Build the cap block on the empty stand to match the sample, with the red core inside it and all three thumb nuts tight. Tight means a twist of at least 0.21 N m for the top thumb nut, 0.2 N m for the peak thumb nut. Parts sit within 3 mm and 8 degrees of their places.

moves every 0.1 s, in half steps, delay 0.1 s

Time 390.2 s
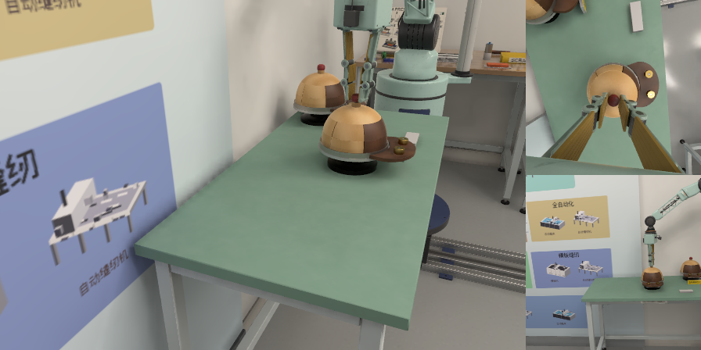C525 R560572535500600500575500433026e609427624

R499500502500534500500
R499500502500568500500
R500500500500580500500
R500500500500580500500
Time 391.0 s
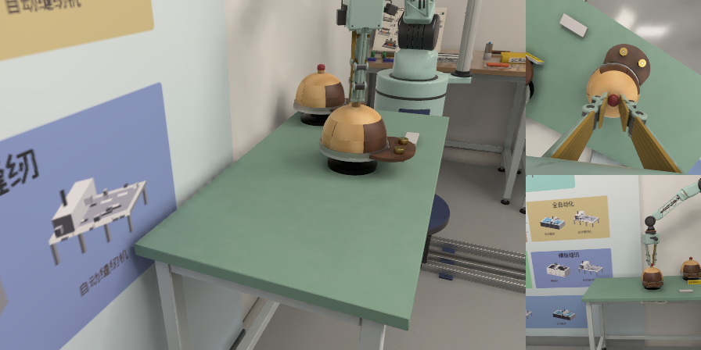C525 R560572535500600500489500401026e609427624

R498500499500580500500
R498500499500580500500
R498500499500578500500
R498500499500580500500
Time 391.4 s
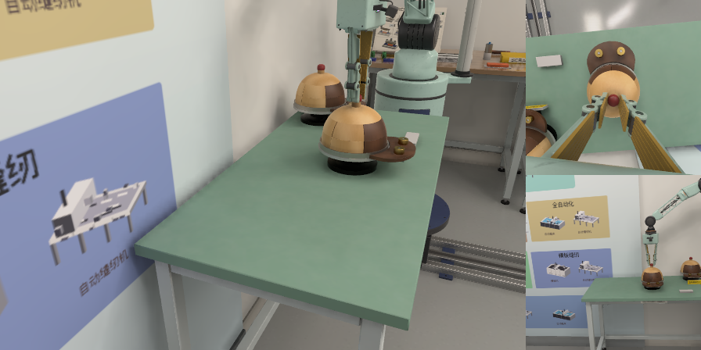C525 R560572535500600500433500426026e609427624

R500500497500580500500
R500500497500578500500
R497500497500578500500
R497500497500580500500
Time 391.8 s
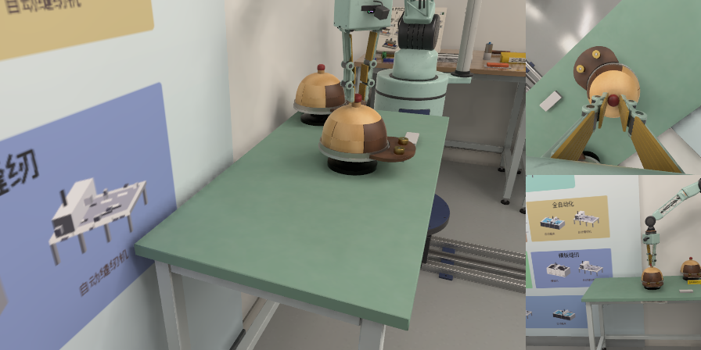C525 R560572535500600500403500478026e609427624

R497500497500580500500
R497500497500580500500
R497500497499580502500
R497500497499578502500
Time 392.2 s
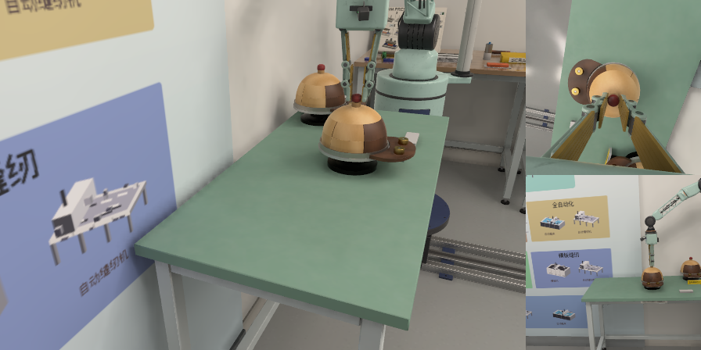C525 R560572535500600500408500539026e609427624

R497498497499580502500
R497498497500580500500
R497498497500578500500
R496498499499578502500
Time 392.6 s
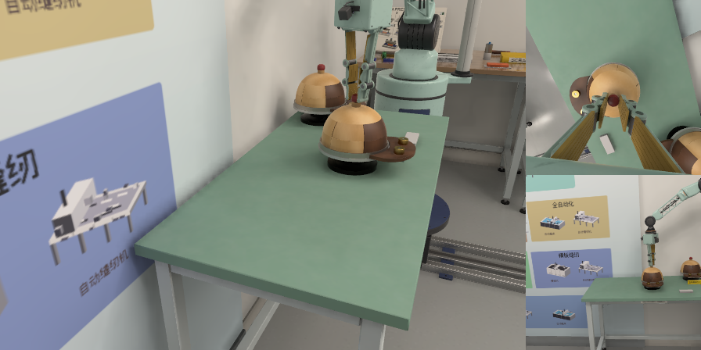C525 R560572535501600501447500585026e609427624

R496498499499580502500
R496498499499580502500
R496498499500580500500
R496498499502580501500
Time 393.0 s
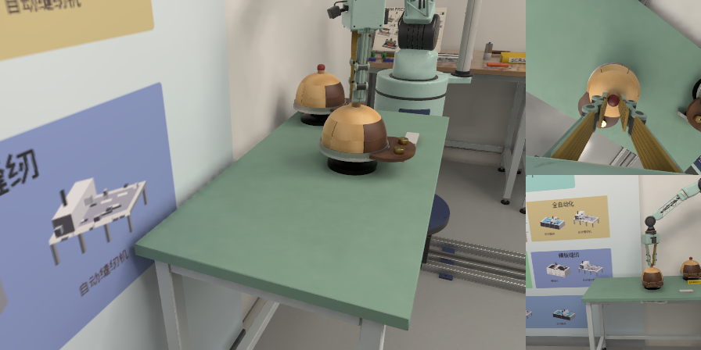C525 R560572535501600500506500600026e609427624

R496498499500578503500
R496498499500578503500
R496498499500580500500
R497498500500580500500
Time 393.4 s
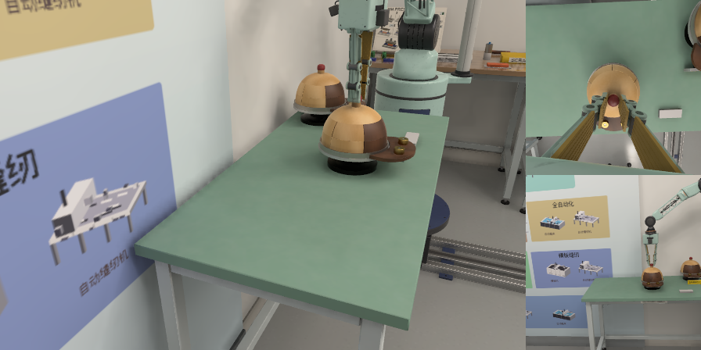C525 R560572535500600500563500578026e609427624

R497498500500580500500
R497498500500578500500
R497498500500578500500
R497498500502580501500
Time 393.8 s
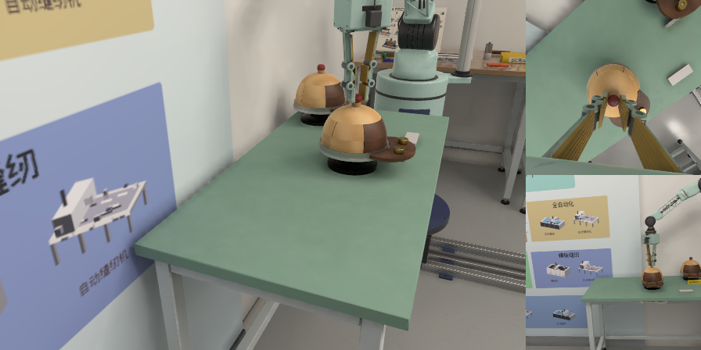C525 R560572535500600500596500527026e609427624

R497498500502580501500
R497498500500568500500
R497498500499538502500
hold
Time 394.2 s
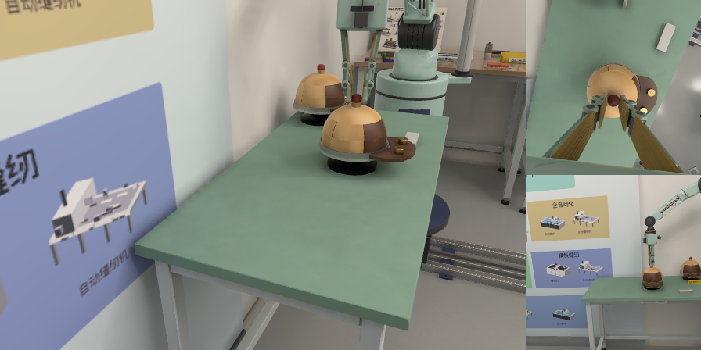C525 R560572535500600500596500473026e609427624

hold
R500500500500500500500
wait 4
R500500500500500500510
hold
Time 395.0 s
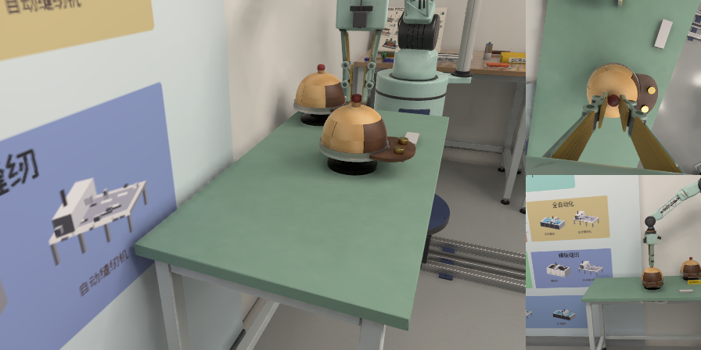C525 R560572535500600500596500471026e609427624

hold
hold
R500500500500492500500
R499500502500482500500
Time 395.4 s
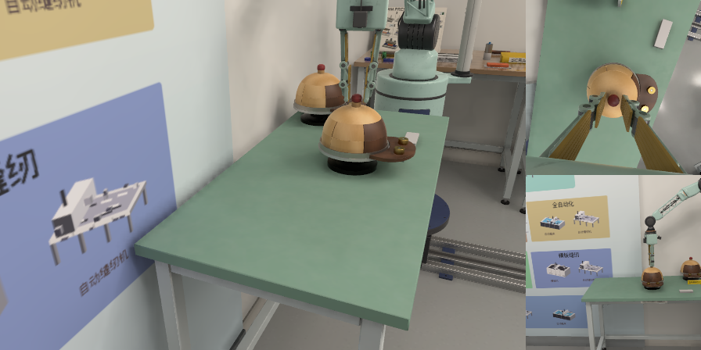C525 R560572535500600500596500471037e609427624

R497500500500464500500
R500500500500440500500
R500500500500426500500
R500500500500422500500
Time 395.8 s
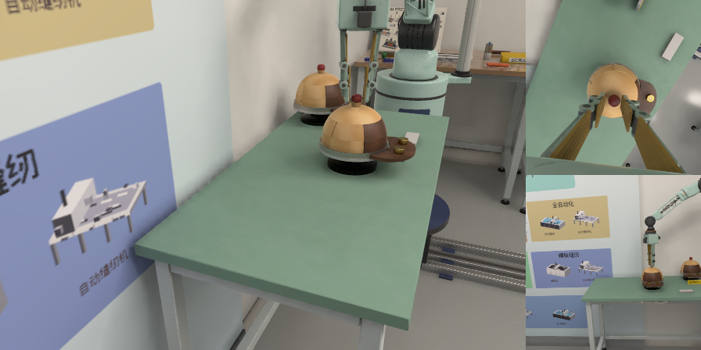C525 R559572535500600500600500500037e609427624

R500500500500422500500
R500500500500422500500
R500500500500422500500
R500500500500422500500
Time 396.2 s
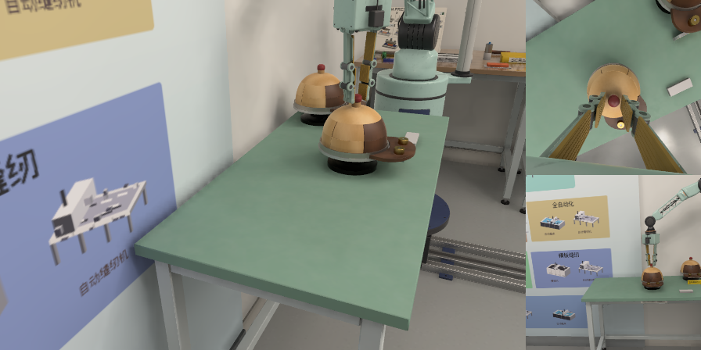C525 R560572535500600500582500557037e609427624

R500500500500422500500
R500500500500422500500
R500500500500422500500
R500500500500424500500
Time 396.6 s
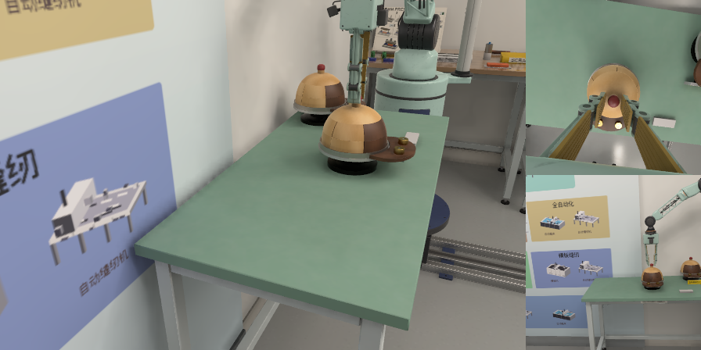C525 R559572535500600500535500594037e609427624

R500500500500422500500
R500500500500422500500
R500500500500422500500
R500500500500422500500
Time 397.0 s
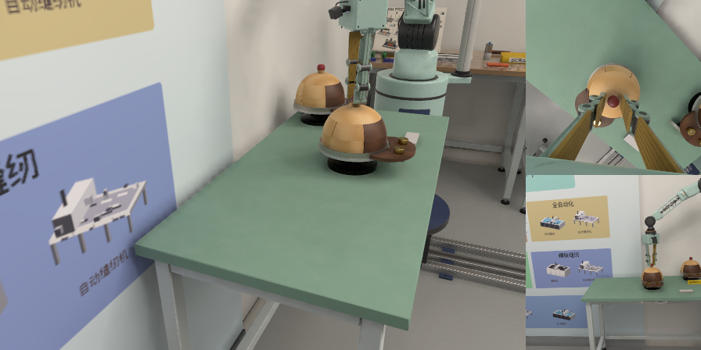C525 R560572535500600500475500597037e609427624

R500500500500422500500
R500500500500422500500
R500500500500424500500
R500500500500424500500
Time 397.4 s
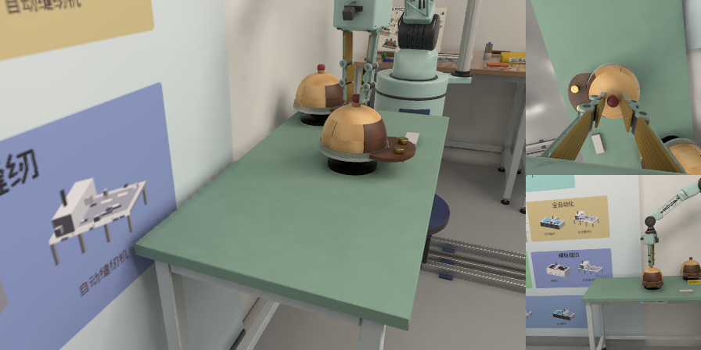C525 R559572535500600500424500565037e609427624

R500500500500422500500
R500500500500422500500
R500500500500422500500
R500500500500422500500
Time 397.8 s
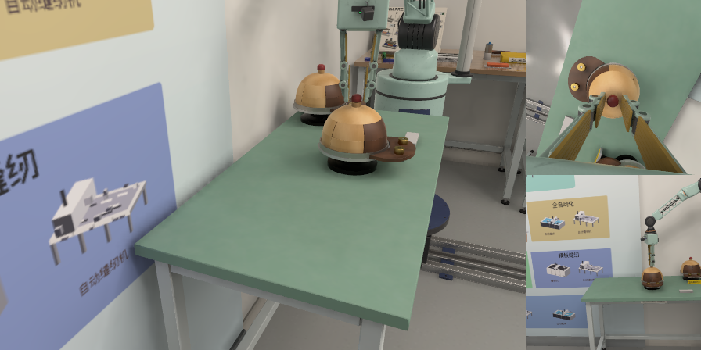C525 R559572535500600500401500511037e609427624

R500500500500422500500
R500500500500422500500
R500500500500424500500
R500500500500424500500
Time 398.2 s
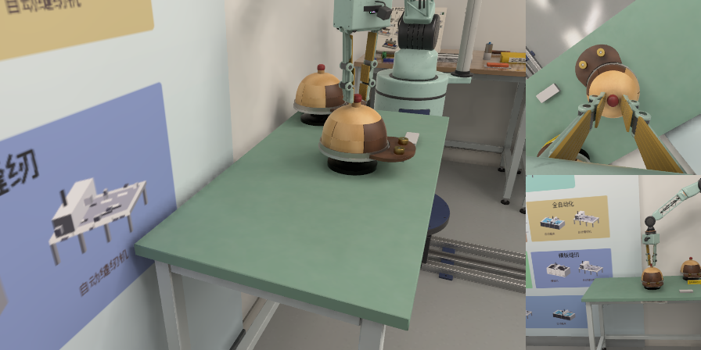C525 R559572535500600500413500452037e609427624

R500500500500422500500
R500500500500422500500
R500500500500422500500
R500500500500422500500
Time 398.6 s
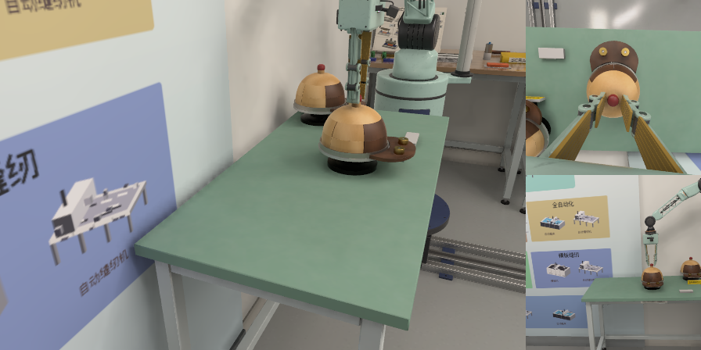C525 R559572535500600500455500411037e609427624

R500500500500422500500
R500500500500422500500
R500500500500422500500
R500500500500422500500
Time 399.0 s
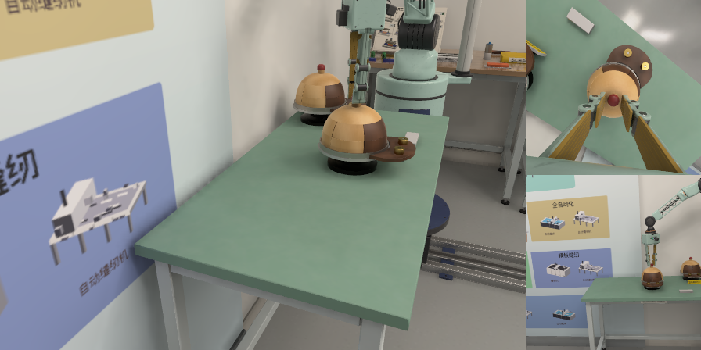C525 R559572535500600500515500401037e609427624

R500500500500424500500
R500500500500424500500
R500500500500446500500
R500500500500480500500
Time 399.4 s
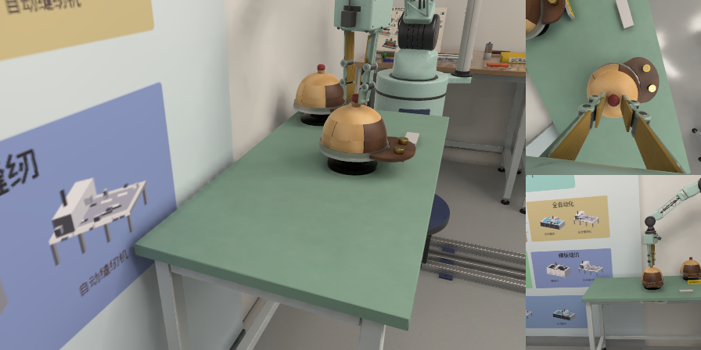C525 R559572535500600500568500427037e609427624

hold
R500500500498500499463
hold
hold
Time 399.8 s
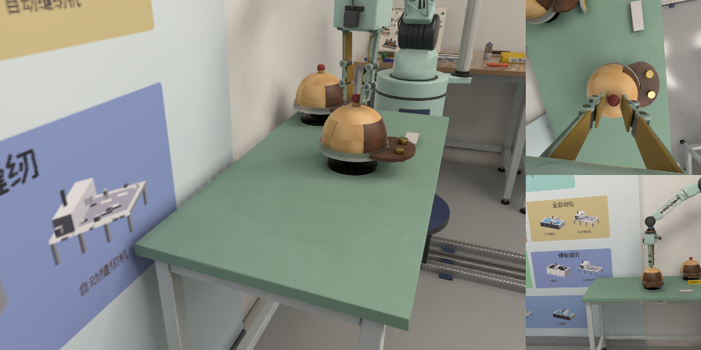C525 R560572535500600500575500434037e609427624

hold
hold
hold
hold
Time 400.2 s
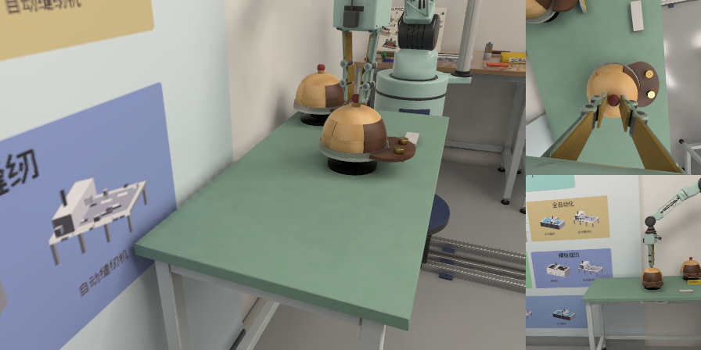C525 R560572535500600500575500434027e609427624

hold
hold
hold
R500500500502534501500
R500500500502570501500
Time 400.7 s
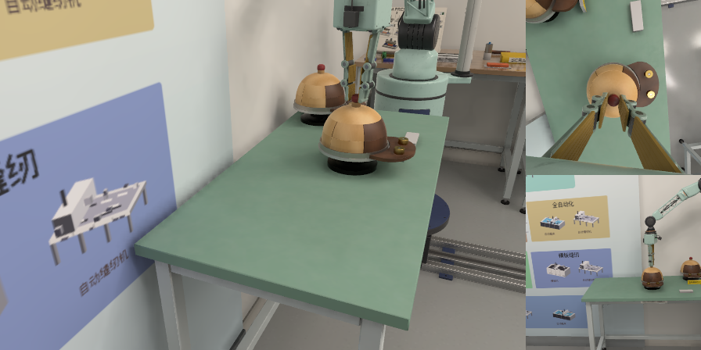C525 R560572535500600500573500431026e609427624

R500500500500580500500
R500500500500578500500
R500500500500580500500
R500500500500580500500
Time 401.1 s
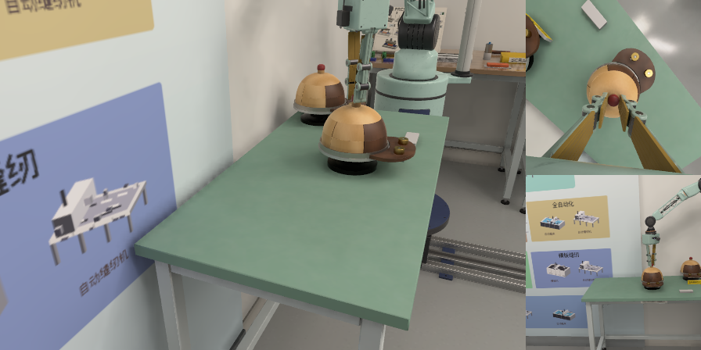C525 R560572535500600500519500402026e609427624

R500500500500578500500
R498500499500580500500
R500500497500580500500
R500500497500578500500
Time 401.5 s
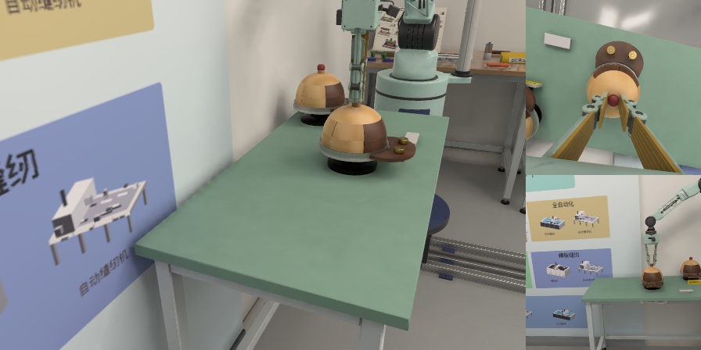C525 R560572535500600500459500409026e609427624

R500500497500578500500
R500498497500580500500
R500498497500580500500
R498498496498578499500
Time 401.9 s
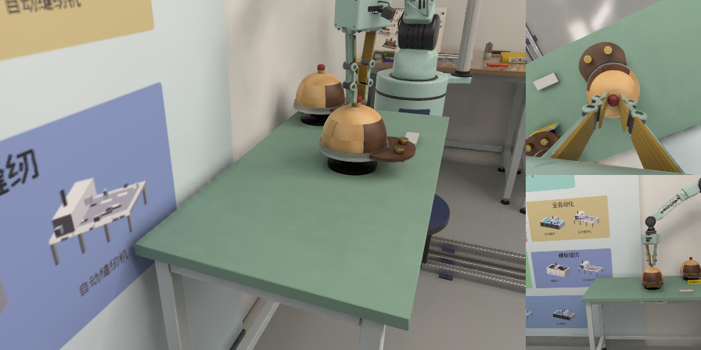C525 R560572535499600500414500450026e609427624

R498498496498578499500
R498498496498580499500
R498498496500580500500
R497498497498580499500
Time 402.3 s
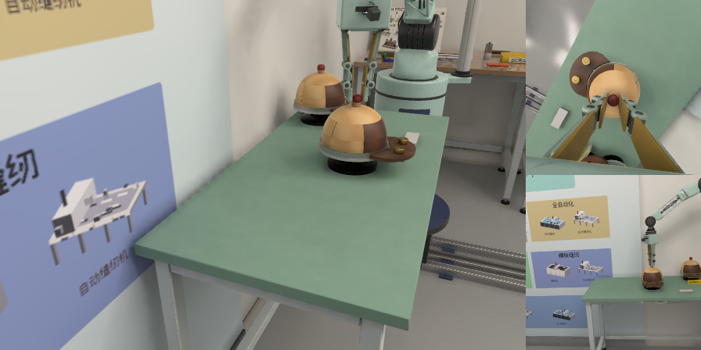C525 R560572536500600500400500509026e609427624

R497498497497580500500
R497498497497578500500
R497498497500578500500
R497498497500580500500
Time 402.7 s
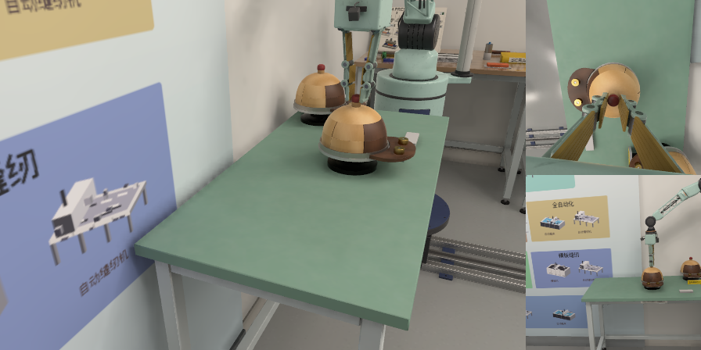C525 R560572535500600500424500564026e609427624

R497498497499580502500
R497498497499580502500
R496498499499580502500
R496498499500580500500
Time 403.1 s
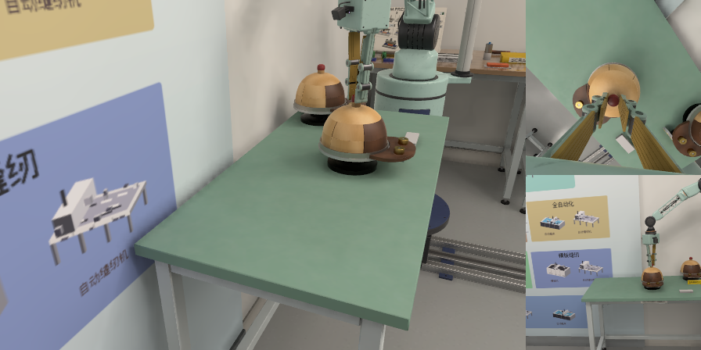C525 R560572535500600500476500597026e609427624

R496498499500578500500
R496498499499578502500
R496498499500578503500
R496498499500580503500
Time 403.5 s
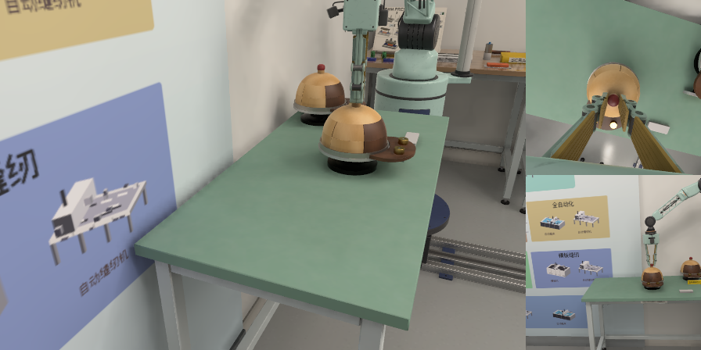C525 R560572535500600500536500593026e609427624

R496498499500580500500
R497498500500580500500
R496498502500580500500
R496498502500580500500
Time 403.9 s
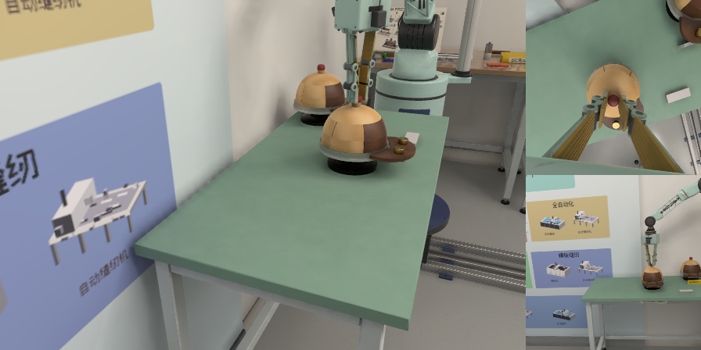C525 R560572535500600500584500555026e609427624

R496498502502578501500
R497498500502578501500
R497498500500580500500
R499498502499570502500
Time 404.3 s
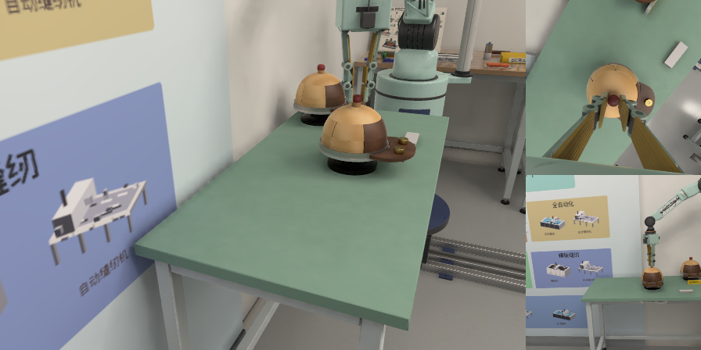C525 R560572535500600500600500497026e609428624

R499498502500538500500
R499498502502510501500
hold
R499498502500500500500
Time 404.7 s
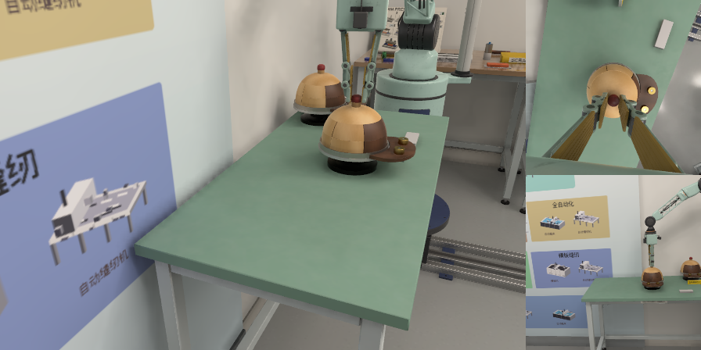C525 R560572535500600500596500472026e609427624

hold
hold
R499498502500498500510
hold
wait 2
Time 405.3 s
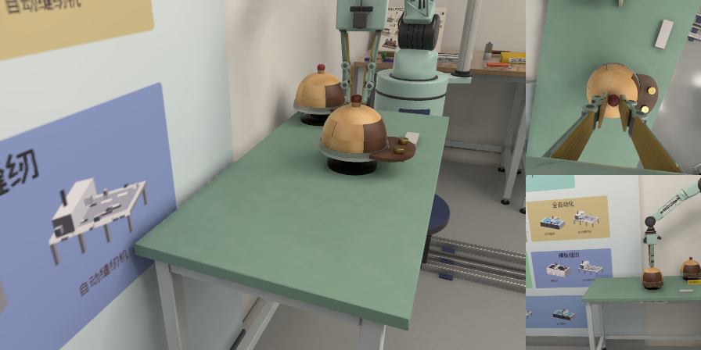C525 R560572535500600500596500472033e609427624

hold
hold
R500500500500498500500
R500500500500488500500
R500502500500470500500
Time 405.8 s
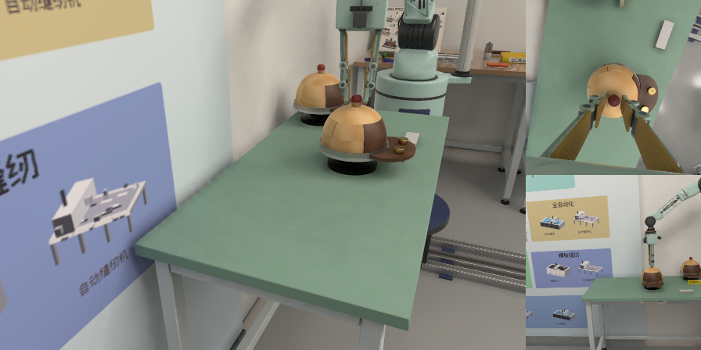C525 R559572535500600500597500474036e609427624

R500502500500446500500
R500500500500428500500
R500500500500422500500
R500500500500422500500
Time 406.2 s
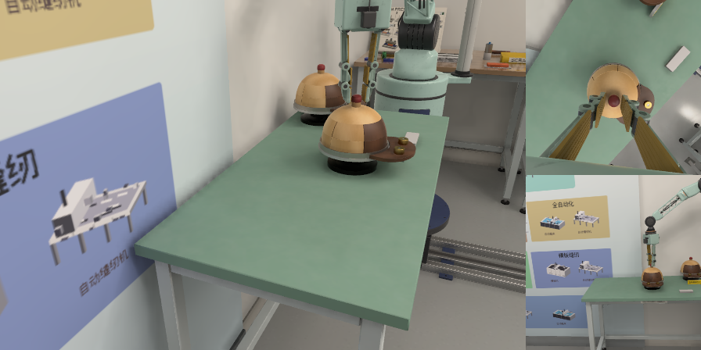C525 R559572535500600500598500518036e609427624

R500500500500420500500
R500500500500420500500
R500500500500422500500
R500500500500422500500
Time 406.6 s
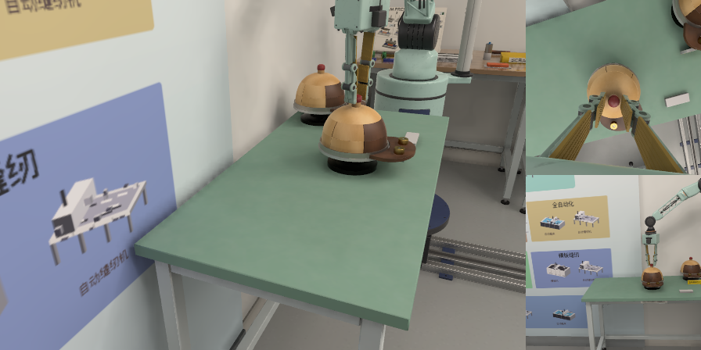C525 R559572535500600500570500572036e609427624

R500500500500420500500
R500500500500420500500
R500500500500422500500
R500500500500422500500
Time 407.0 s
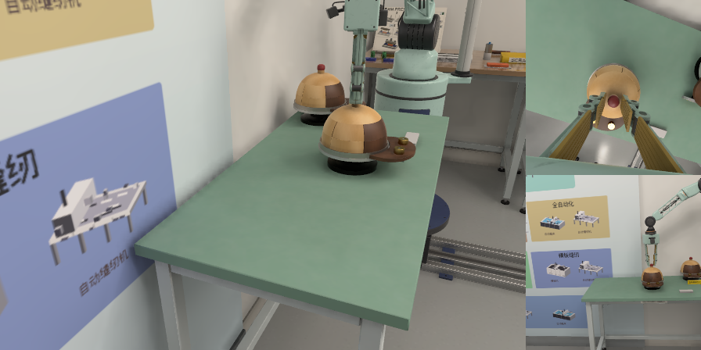C525 R559572535500600500515500599036e609427624

R500500500500422500500
R500500500500420500500
R500500500500420500500
R500500500500422500500
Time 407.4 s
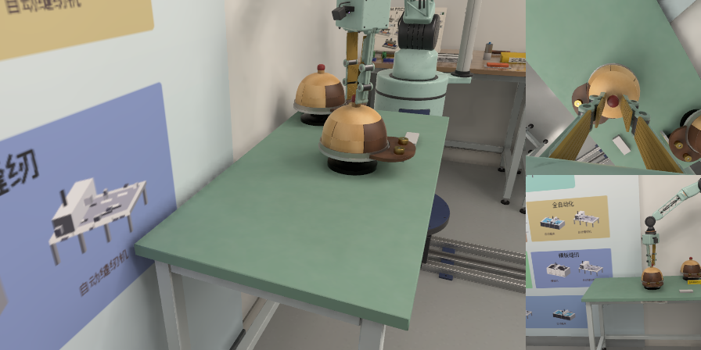C525 R559572535500600500455500589036e609427624

R500500500500422500500
R500500500500426500500
R500500500500456500500
R500500500500486500500
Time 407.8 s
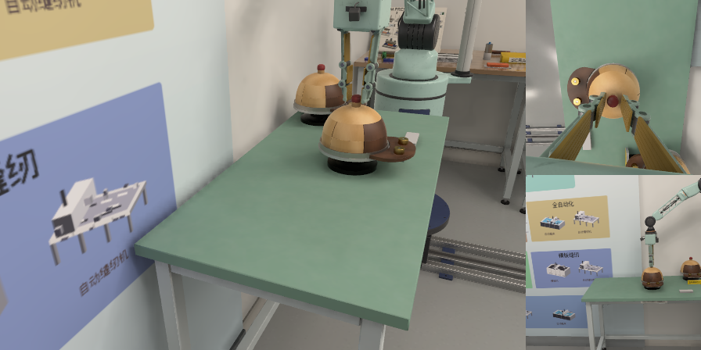C525 R559572535500600500414500552036e609427624

hold
R500500500500502500463
hold
hold
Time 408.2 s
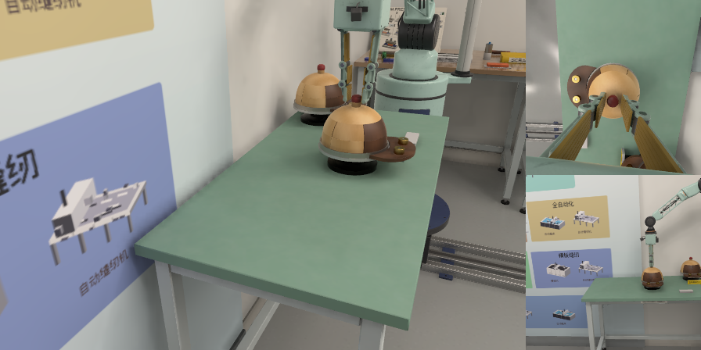C525 R559572535500600500413500550035e609427624

hold
hold
hold
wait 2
R500500500500534500500
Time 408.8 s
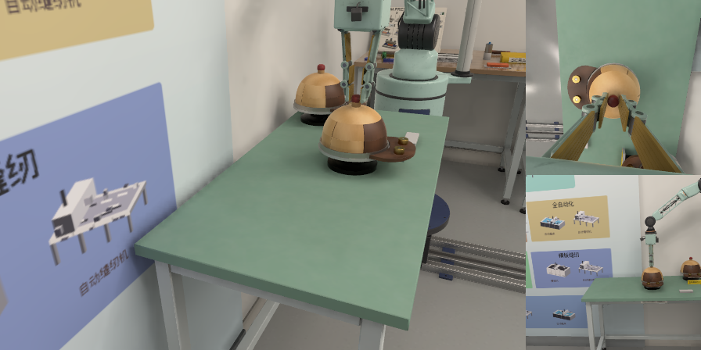C525 R560572535500600500413500550026e609427624

R499500502500568500500
R497500500500578500500
R498500499500578500500
R500500500500578500500
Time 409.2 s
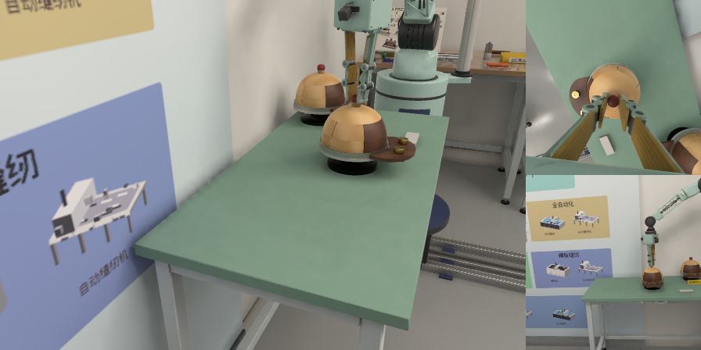C525 R560572535500600500447500585026e609427624

R498500499500578500500
R498500499500578500500
R498500499500578500500
R498500499500578500500
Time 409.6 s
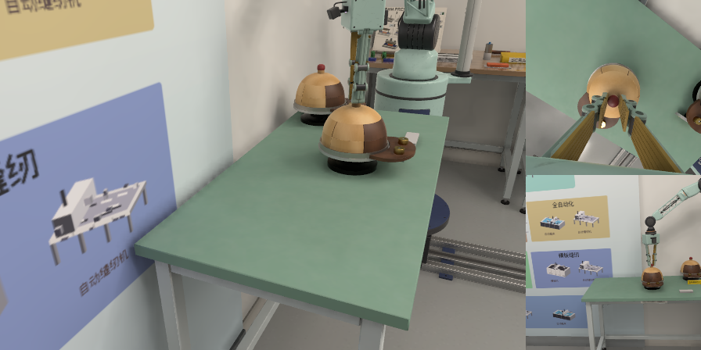C525 R560572535500600500505500600026e609427624

R498500499500564500500
R498500499500532500500
hold
hold
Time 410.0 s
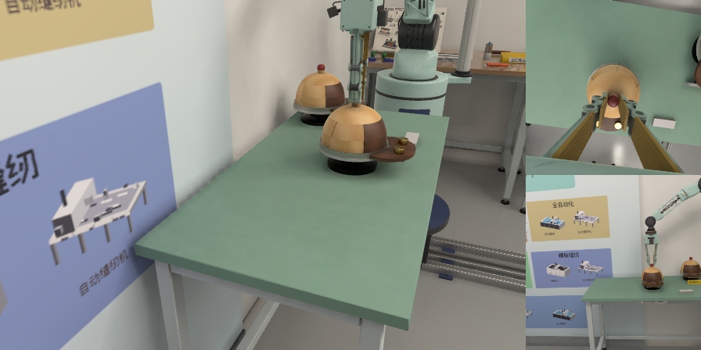C525 R560572535500600500541500591026e609427624

R498500499500516500500
R498500499500532500500
R498500499500536500500
R498500499500538500500
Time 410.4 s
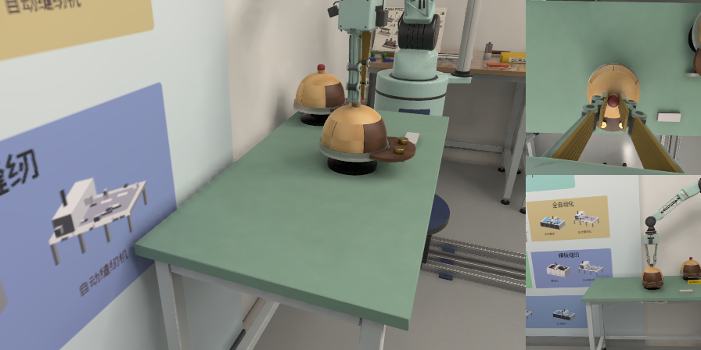C525 R560572535500600499555501584026e609427624

R498500499501540498500
R498500499501538498500
R498498499500538500500
R498498499499536502500
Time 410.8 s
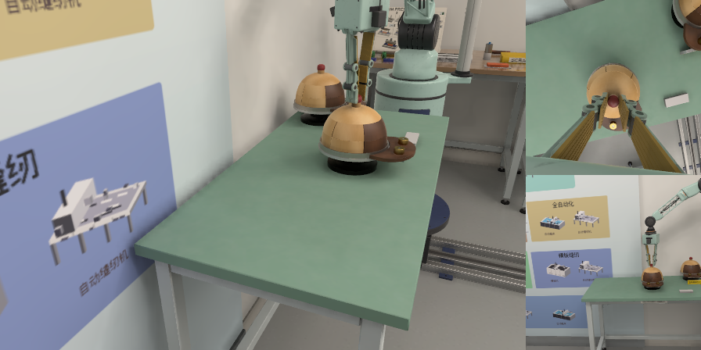C525 R560572535501600500577500564026e608427624

R500498497500524500500
hold
R500500500500494500500
hold
